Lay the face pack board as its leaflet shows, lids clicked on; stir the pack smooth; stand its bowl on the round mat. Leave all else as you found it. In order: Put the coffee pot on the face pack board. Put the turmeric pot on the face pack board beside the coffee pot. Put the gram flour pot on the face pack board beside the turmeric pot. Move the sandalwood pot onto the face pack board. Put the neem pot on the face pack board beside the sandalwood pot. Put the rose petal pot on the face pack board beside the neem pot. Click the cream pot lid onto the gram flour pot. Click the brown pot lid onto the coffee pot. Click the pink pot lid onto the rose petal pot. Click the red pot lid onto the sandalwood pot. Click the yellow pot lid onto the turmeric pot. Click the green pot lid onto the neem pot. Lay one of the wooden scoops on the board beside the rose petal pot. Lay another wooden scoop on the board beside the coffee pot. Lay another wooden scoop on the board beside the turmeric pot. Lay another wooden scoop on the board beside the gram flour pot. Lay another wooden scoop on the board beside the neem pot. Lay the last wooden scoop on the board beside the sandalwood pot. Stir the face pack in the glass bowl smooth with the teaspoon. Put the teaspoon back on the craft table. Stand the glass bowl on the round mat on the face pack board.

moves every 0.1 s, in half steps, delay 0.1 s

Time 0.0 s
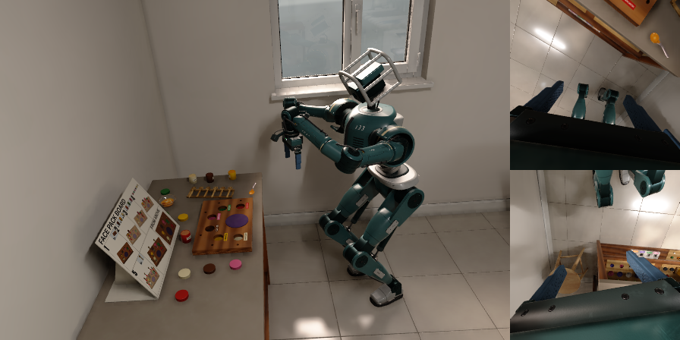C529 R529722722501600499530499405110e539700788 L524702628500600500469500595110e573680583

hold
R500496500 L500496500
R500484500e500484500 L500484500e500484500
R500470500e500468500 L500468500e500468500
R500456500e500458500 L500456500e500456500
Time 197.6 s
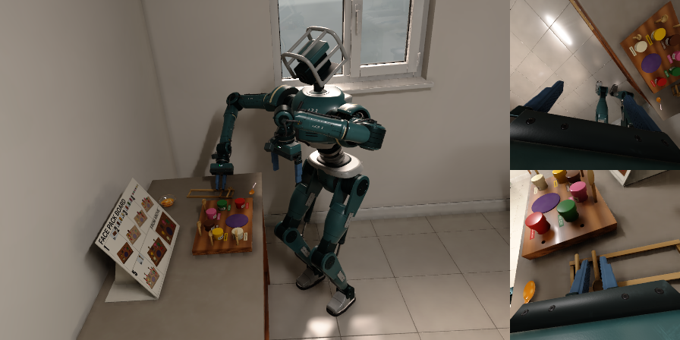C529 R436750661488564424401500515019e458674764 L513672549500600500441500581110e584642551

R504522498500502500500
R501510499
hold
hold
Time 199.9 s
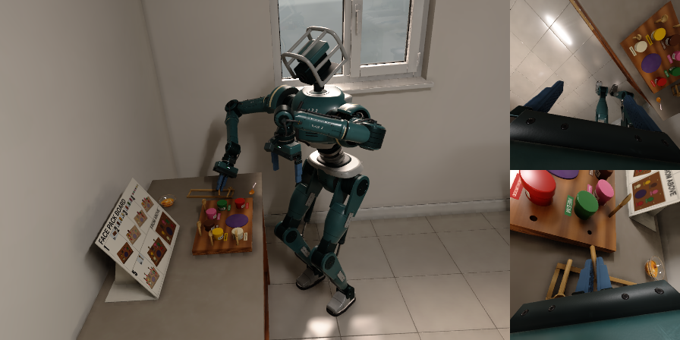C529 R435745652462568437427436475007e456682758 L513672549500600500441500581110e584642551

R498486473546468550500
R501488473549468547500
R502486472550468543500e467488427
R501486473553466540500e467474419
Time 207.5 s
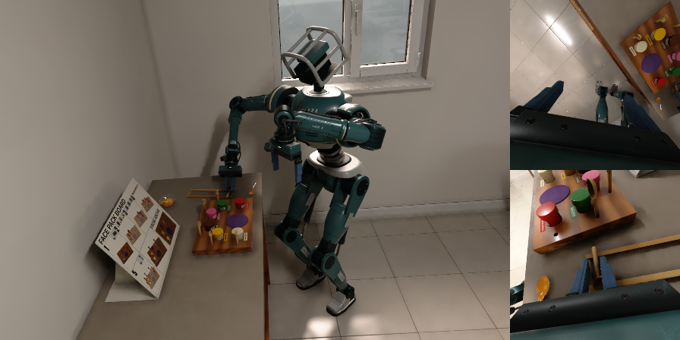C529 R446753660487564424401500516019e461680766 L513672549500600500441500581110e584642551

hold
hold
R499500499500500500480
hold
R500500500
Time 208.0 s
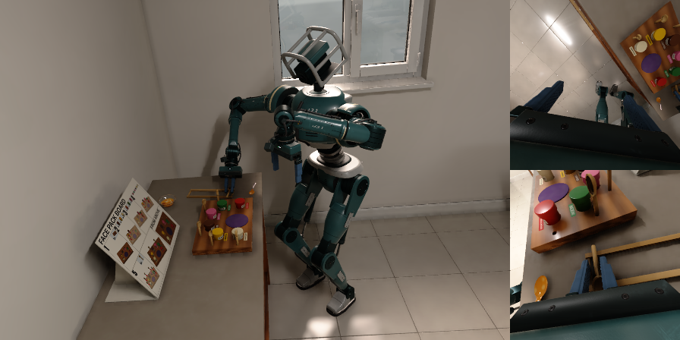C529 R446754660487564424401500516019e461681766 L513672549500600500441500581110e584642551

hold
hold
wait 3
R499490499500500503500
R497476497500498508500
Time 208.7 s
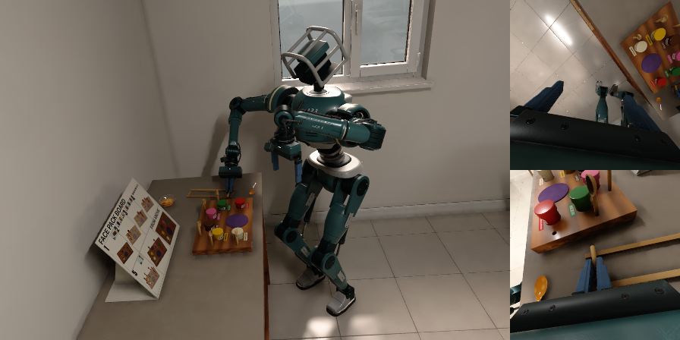C529 R446754660487564424401500516007e461681766 L513672549500600500441500581110e584642551

R493458490505492521500
R488446480511486535500e493486496
R484440471518480551500e486492486
R482438464524476559500e478498474
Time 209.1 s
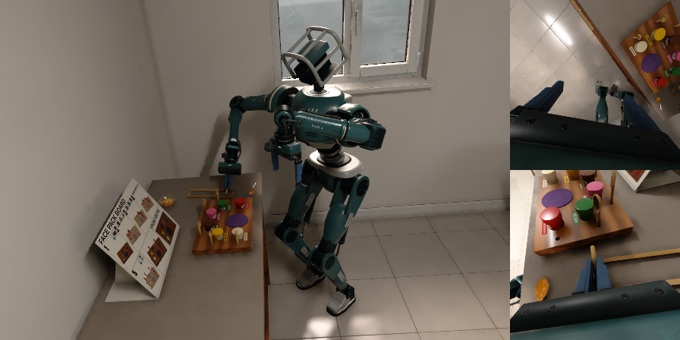C529 R445746658482565426402485511007e461679766 L513672549500600500441500581110e584642551

R479436461528472563500e472498465
R476434461533470562500
R481436462535470559500
R488440461539470557500
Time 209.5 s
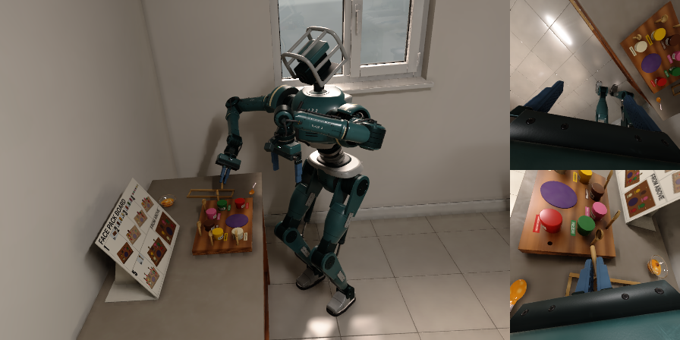C529 R440733651467567434418445486007e456678760 L513672549500600500441500581110e584642551

R499448458544470553500
R512456456546470550500
R524470454549468547500e461482393
R534484458550466543500e469480388
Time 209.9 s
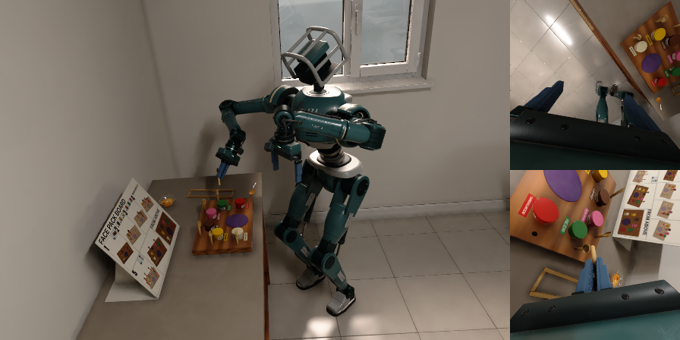C529 R440722642454570446450429451007e448677744 L513672549500600500441501581110e584642551

R540504469553466540500e476480394
R545522485555466536500
R548540496556466531500
R551552504557466527500
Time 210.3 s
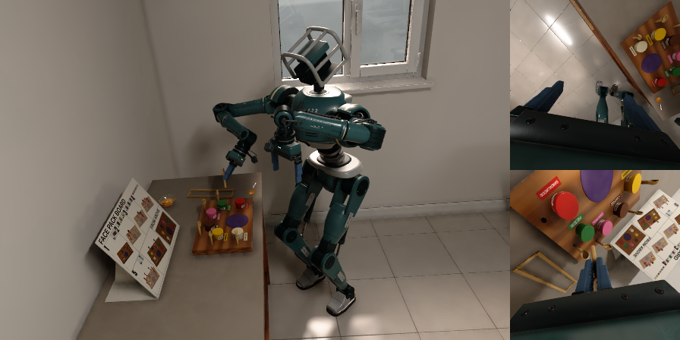C529 R447722636444573460486444418007e443673722 L513672549500600500441501581110e584642551

R550558509559466523500
R548556510557468519500
R540552508546474513500
R528548505533480506500
